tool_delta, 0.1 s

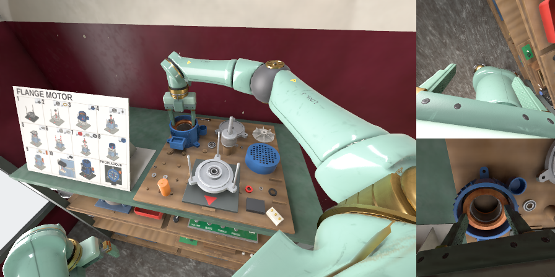R -100 366 498, 0 100 0, 100 0 -2, 70. L -333 572 69, 0 100 0, 83 0 56, 110. Base. Head -34 43. Camera 1322, 0 68 74, 100 0 0

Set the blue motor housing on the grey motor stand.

R500500503500500500500 L500500500 B500500500
